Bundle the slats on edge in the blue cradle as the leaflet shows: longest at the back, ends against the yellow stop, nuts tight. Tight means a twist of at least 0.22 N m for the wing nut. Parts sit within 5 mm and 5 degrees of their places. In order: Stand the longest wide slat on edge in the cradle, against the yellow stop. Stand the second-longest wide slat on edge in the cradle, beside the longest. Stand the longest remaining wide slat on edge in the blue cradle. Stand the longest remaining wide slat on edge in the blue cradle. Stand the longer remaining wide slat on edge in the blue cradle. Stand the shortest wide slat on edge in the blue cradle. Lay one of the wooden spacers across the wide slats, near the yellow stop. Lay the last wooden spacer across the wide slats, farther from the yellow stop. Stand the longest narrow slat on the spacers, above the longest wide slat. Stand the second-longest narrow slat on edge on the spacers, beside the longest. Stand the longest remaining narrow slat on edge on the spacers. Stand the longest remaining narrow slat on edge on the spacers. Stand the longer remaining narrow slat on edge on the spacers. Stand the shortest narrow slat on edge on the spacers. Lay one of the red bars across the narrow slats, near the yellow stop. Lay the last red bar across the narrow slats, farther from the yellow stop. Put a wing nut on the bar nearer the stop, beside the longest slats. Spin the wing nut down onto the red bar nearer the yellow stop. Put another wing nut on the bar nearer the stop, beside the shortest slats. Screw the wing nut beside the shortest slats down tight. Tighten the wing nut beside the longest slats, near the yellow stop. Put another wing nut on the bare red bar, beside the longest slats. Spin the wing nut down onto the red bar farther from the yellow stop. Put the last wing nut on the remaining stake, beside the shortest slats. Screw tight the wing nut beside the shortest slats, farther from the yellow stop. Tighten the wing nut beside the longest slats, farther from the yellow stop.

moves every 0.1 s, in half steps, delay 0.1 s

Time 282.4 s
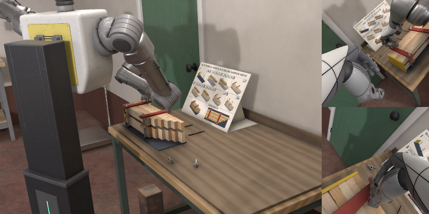C518 R472647726500600498560502580005t517536622i519566623m507548570r489546561e497615629 L406604746502600490401500486040t514477635i524421636m506421635r489421632e310515713

R501500498t499505499
Rt499505498i500496499
Rt499504499i500497500
Rt500501500i500499500
R501496498t500499500i501500500
R503494499i500501500
R503490502500498500500t500499500
R500486507500488500500i500502500
